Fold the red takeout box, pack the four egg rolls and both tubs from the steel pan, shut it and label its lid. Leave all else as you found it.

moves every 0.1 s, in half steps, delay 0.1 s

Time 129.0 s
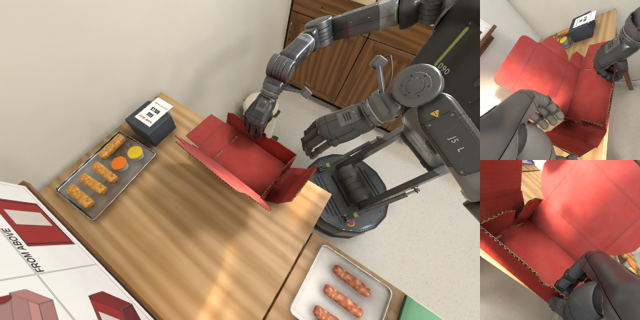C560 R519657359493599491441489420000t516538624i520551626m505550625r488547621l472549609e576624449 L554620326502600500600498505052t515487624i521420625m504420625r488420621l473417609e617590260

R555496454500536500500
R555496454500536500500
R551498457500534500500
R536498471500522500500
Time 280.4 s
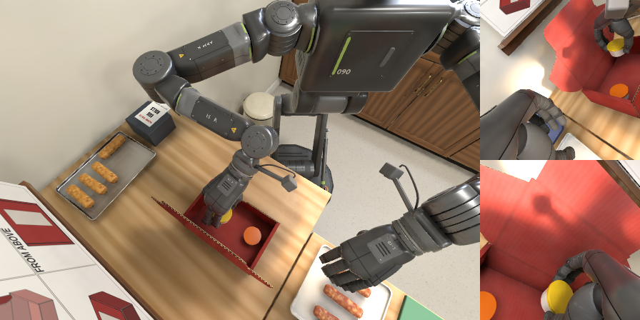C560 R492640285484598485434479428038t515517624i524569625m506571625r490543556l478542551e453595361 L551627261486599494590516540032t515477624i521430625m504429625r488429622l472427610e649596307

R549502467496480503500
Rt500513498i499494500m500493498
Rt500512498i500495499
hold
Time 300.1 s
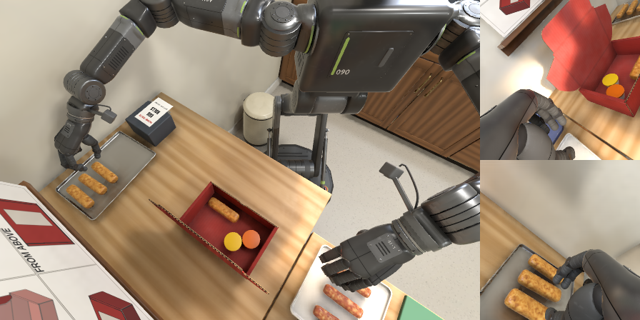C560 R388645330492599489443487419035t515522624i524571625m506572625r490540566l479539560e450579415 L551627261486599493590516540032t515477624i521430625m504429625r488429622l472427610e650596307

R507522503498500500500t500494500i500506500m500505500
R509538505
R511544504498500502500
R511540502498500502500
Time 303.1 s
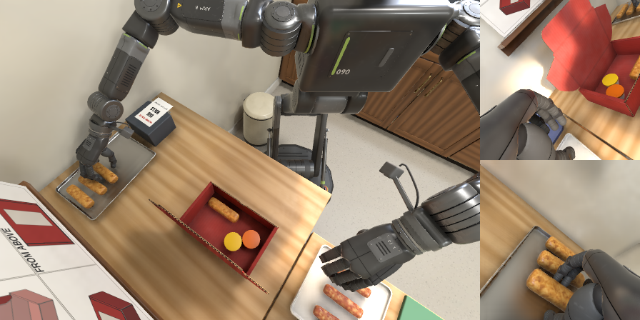C560 R389664331491599488443485419039t515520624i524574625m506575625r490540566l479539560e449582410 L551627261486599493590516540032t515477624i521430625m504429625r488429622l472427610e650596307

R507498503t500504500m500496500
Ri500496500m500495500
Rt500504500i500495500m500496500
Rt500501500i500499500m501500500
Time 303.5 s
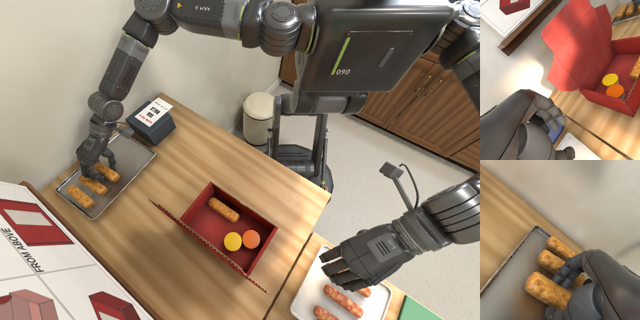C560 R389664331491599488443485419031t515524624i524570625m506570625r490540566l479539560e449582410 L551627261486599493590516540032t515477624i521430625m504429625r488429622l472427610e650596307

Rt500505499i500498500m500499499r500501499l500500499
Rt501510498i499497499m500497499r500500497l500500497
Rt501511497i499496498m499495498l501500497
R504488499t501511497i499494498m500494498r500500497
R504472499r500500497l501501497
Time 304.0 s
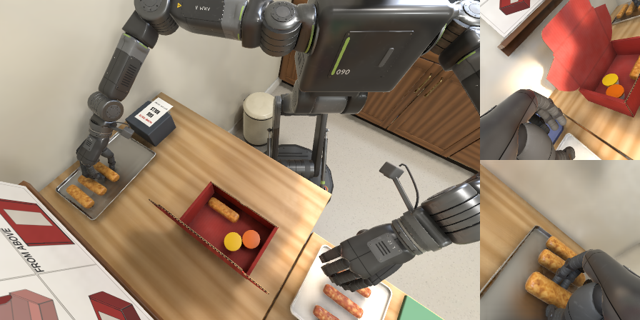C560 R389664331491599488443485419027t515526624i523568625m506569625r490540564l479539558e449582410 L551627261486599493590516540032t515477624i521430625m504429625r488429622l472427610e650596307

R504448501r500500497
R504426499t500509498r500500497
R508410497r500500497l500500498
R515402495500502500500
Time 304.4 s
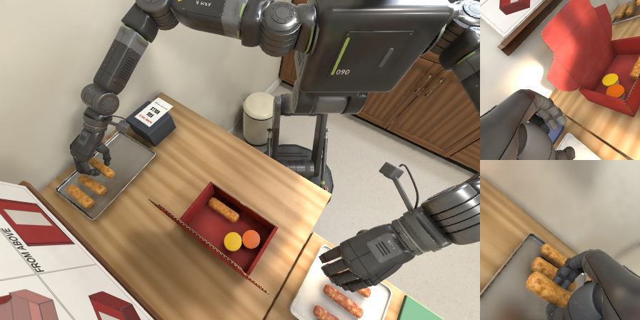C560 R390655331491599488443485419024t516528624i523567625m507568624r490540560l479540555e450579414 L551627261486599493590516540032t515477624i521430625m504429625r488429622l472427610e650596307

R537414494502510498500r500501497l500500498e513472528
R567444490503518495500e512470522
R593468486503524495500e511472518
R607484484503528495500r499501499l500501499e508484513
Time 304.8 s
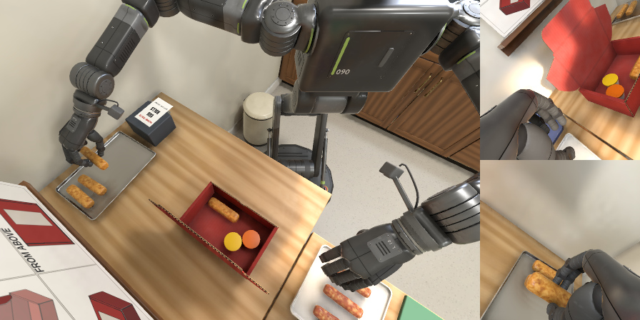C560 R397638330492599490438487423024t515528624i523567624m507567624r491541557l479540552e452573420 L551627261486599493590516540032t515477624i521430625m504429625r488429622l472427610e650596307

R615488482503530495500e503498504
R618490480503532495500e494508491
R618492478503530495500r500502499l500501499e487514474
R617496474503524495500e483516458
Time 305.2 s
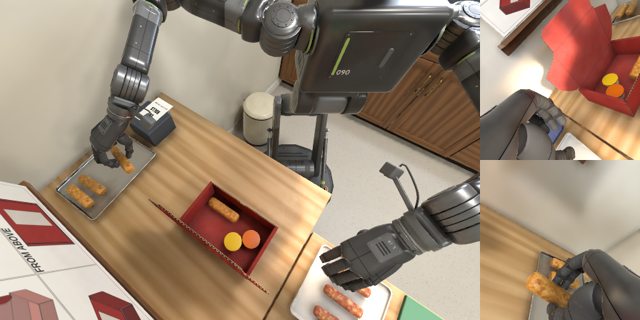C560 R420636326493600494422490438024t515529624i523567624m507567624r490541557l478541552e453571421 L551627261486599493590516540032t515477624i521430625m504429625r488429622l472427610e650596307

R615502470502516498500e479522451
R611502462498506502500
R606504453495496505500
R592508447493486507500
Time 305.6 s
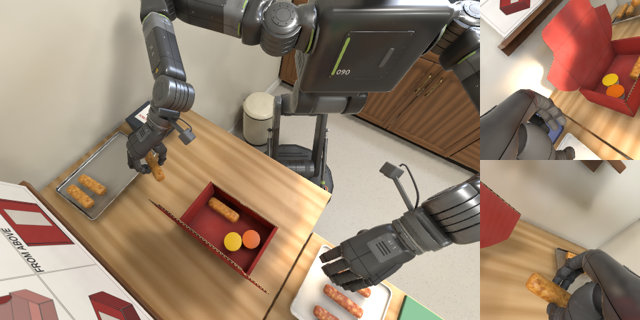C560 R444636320492599494415490448024t515529624i523567624m507567624r490543556l478542551e449575411 L551627261486599493590516540032t515477624i521430625m504429625r488429622l472427610e650596307

R583508441492480510500
R579508440490476512500
R581508439490474512500
R581508439488474514500
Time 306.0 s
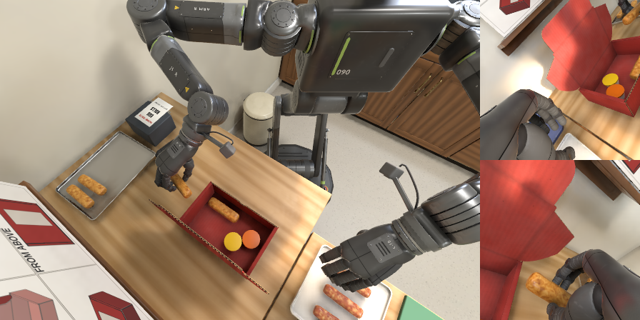C560 R462637307486598487424481438024t515529624i523567624m507567624r490543556l478542551e446582396 L551627261486599493590516540032t515477624i521430625m504429625r488429622l472427610e650596307

R580508437488474514500
R580508435488474512500
R569508443490478512500
R541504469493486507500
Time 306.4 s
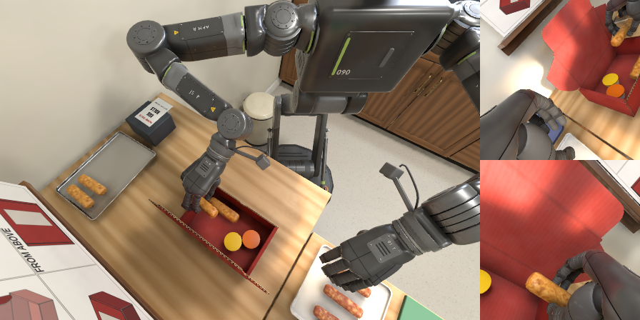C560 R478639293480595476439469427023t515529624i523567624m507567624r490543556l478542551e447591379 L551627261486599493590516540032t515477624i521430625m504429625r488429622l472427610e650596307

hold
R501496504
hold
hold
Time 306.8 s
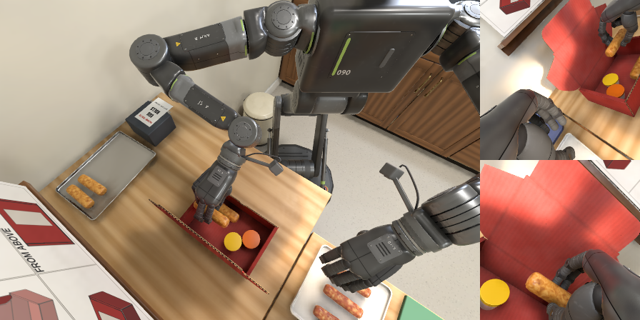C560 R483640289479594472445465425023t515529624i523567624m507567624r490543556l478542551e448594374 L551627261486599493590516540032t515477624i521430625m504429625r488429622l472427610e649596307

R498524498
R493552495
R491562493
R493554493
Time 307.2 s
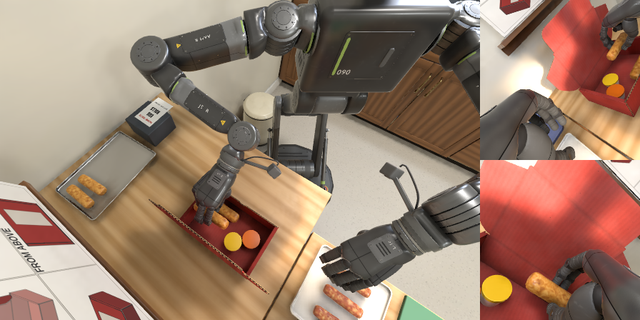C560 R482648288479594472445465425023t515529624i523567624m507567624r490543556l478542551e449596373 L551627261486599494590516540032t515477624i521430625m504429625r488429622l472427610e649596307

R492548491e504510489
R494544491
R497534494
R500528500
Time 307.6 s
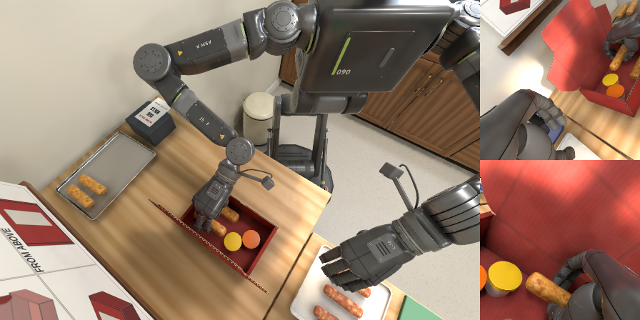C560 R480657286479594471445465425023t515529624i523567624m507567624r490543556l478542551e450598371 L551627261486599493590516540032t515477624i521430625m504429625r488429622l472427610e649596307

R500512502
hold
R502496502
hold
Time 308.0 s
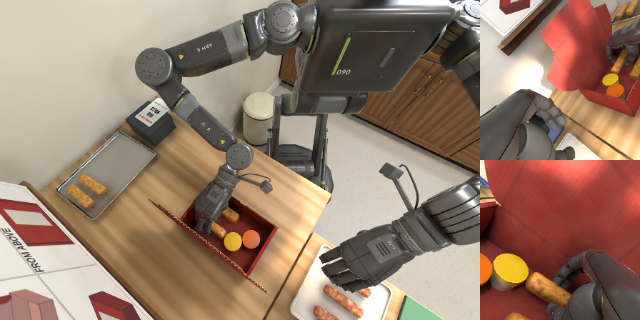C560 R480661286479594472445465425023t515529624i523566624m507567624r490543556l478542551e450600371 L551627261486599494590516540032t515477624i521430625m504429625r488429622l472427610e650596307

R502498502
R502504502
R502508502
R502506502
hold
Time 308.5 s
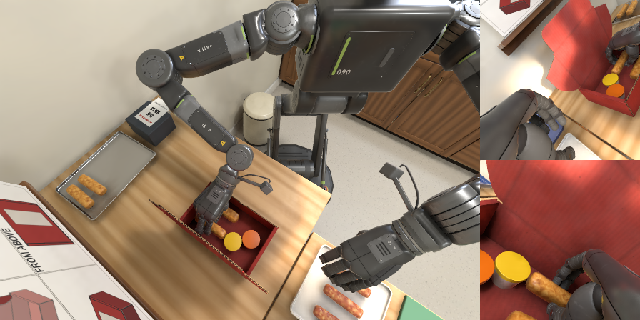C560 R480663286479594472445465425023t515529624i523566624m507567624r490543556l478542551e450600370 L551627261486599494590516540032t515477624i521430625m504429625r488429622l472427610e650596307

hold
hold
hold
R502496502
hold
R501496504
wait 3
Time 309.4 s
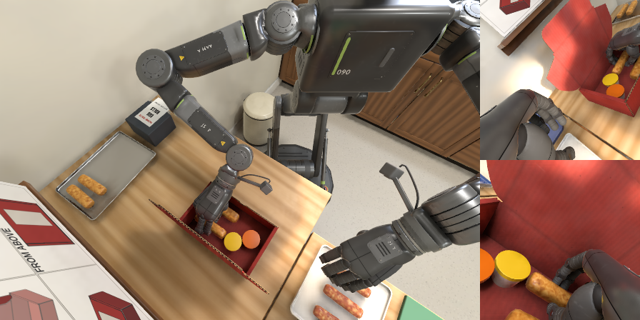C560 R480663286479594472445465425023t515529624i523566624m507567624r490543556l478542551e450600370 L551627261486599494590516540032t515477624i521430625m504429625r488429622l472427610e650596307

Rt500504499i500498500m499498500
Rt500499500i500499500m500499500
Ri500501500m500501500
Rt500499500i500502500m501502500
Rt500499500i500503500m500503500
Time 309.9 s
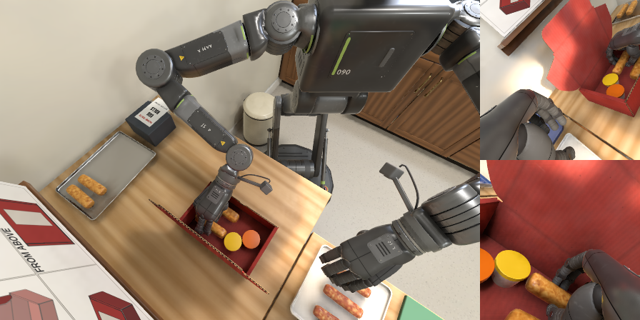C560 R480663286479594472445465425026t515526624i523567625m506568625r490543556l478542551e450600370 L551627261486599494590516540032t515477624i521430625m504429625r488429622l472427610e650596307

Rt500498500i500503500m500503500
Rt500496500i500503500m500503500
Rt500496500i500502500r500499501l500499501
Rt500496500i500502500m500502500r500499502
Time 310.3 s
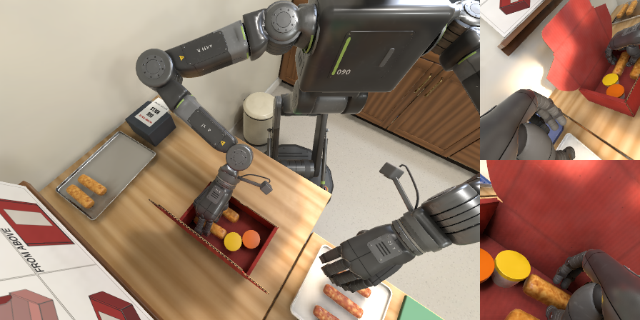C560 R480663286479594472445465425033t515524624i523571625m507572625r490543556l478541551e450600370 L551627261486599494590516540032t515477624i521430625m504429625r488429622l472427610e650596307

R502498502
Rt500497500r500499502l500500502
hold
Rt501497500r500500502
Rt501497501r500500502l501500502
hold
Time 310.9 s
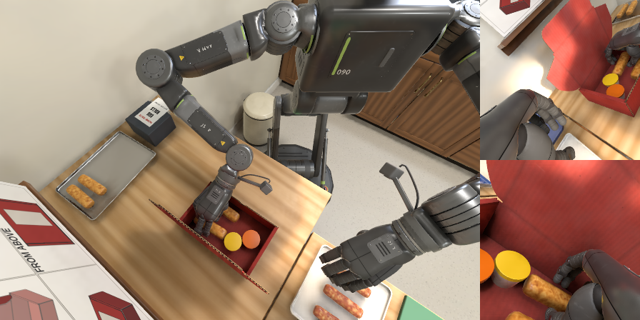C560 R480663286479594472445465425037t515521624i523572625m507573625r490541559l478541553e450600370 L551627261486599494590516540032t515477624i521430625m504429625r488429622l472427610e649596307

Rr500500502
Rl500499501
R502484502
R502462502
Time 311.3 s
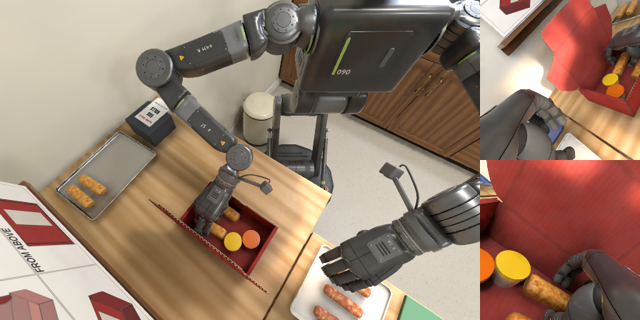C560 R480663286479594472445465425038t515520624i523572625m507573625r490541561l478540555e450600370 L551627261486599494590516540032t515477624i521430625m504429625r488429622l472427610e649596307

R505436507t500501500r500499501
R511418516i500501501r500500502l501500502
R507412529502502498500r500499503l501499502
R491416542503508495500m500501501l501499502
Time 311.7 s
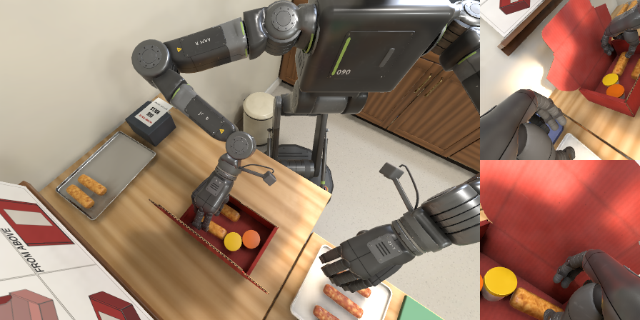C560 R481647289480594472444465425039t516520625i523574626m507573625r490541563l479539557e448594375 L551627261486599494590516540032t515477624i521430625m504429625r488429622l472427610e650596307

R463432555507516493500t499500500r500500502l500500502
R432462567512524488500r500500502
R413484574514530485500
R410488577513532483500l500500501
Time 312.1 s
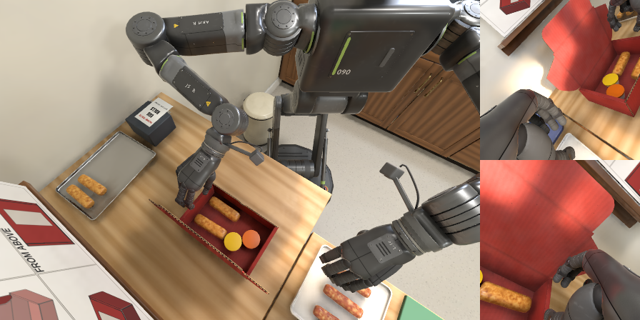C560 R468638302484597482430475433039t515520625i523574626m507574626r490540566l479539559e446584390 L551627261486599494590516540032t515477624i521430625m504429625r488429622l472427610e649596307

R409488575514530485500e506462592
R406486569514528485500
R400490558512520488500
R390492545508510490500
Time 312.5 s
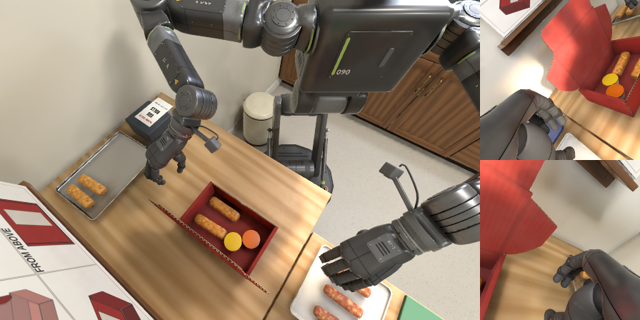C560 R451636316491599492417488445039t515520625i523574626m507574626r490540566l478539559e448578404 L551627261486599494590516540032t515477624i521430625m504429625r488429622l472427610e650596307

R384496532505498495500
R381498519502486500500
R381500506498476502500e508494523
R380500496495472505500
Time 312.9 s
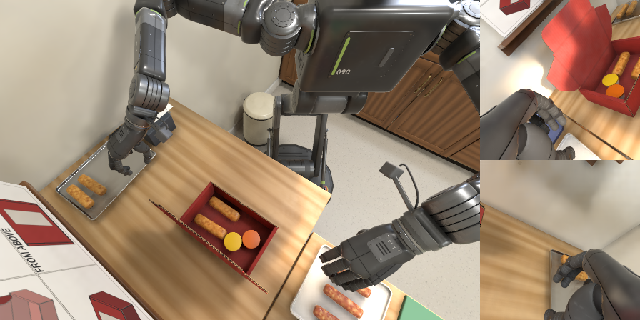C560 R426636322495600496419493441039t515520625i523574626m507574626r490540566l478539560e451573415 L551627261486599493590516540032t515477624i521430625m504429625r488429622l472427610e650596307

R381500494495470507500
R382500496495468507500
R388500497495468507500
R394500498495470507500e485532462
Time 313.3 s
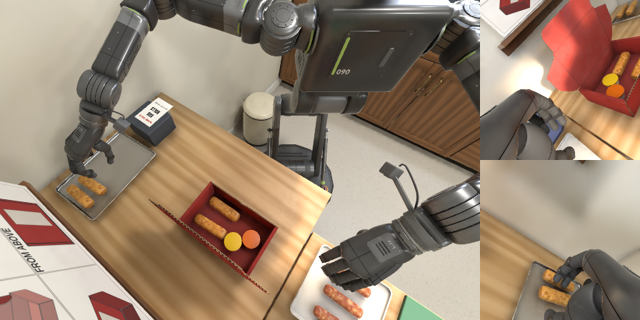C560 R400637321493599491434489425039t515520625i523574626m507574626r490540566l478539560e451573415 L551627261486599493590516540032t515477624i521430625m504429625r488429622l472427610e650596307

R408510498495474505500
R436536495496482503500
R464550494498490502500
R489532496
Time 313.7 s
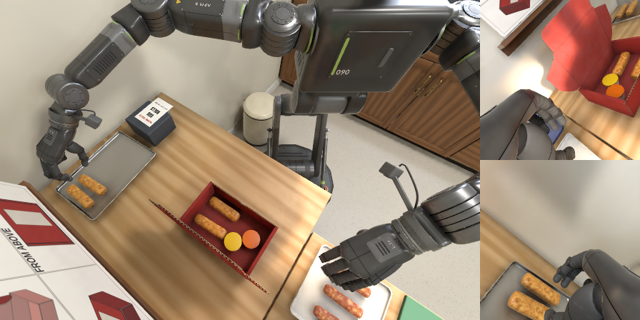C560 R383642320493599487447486416039t515520625i523574626m507574626r490540566l478539560e448580406 L551627261486599493590516540032t515477624i521430625m504429625r488429622l472427610e650596307

R500508500
R504498501500500502500
hold
R504504501t500497500i500503500m500503500
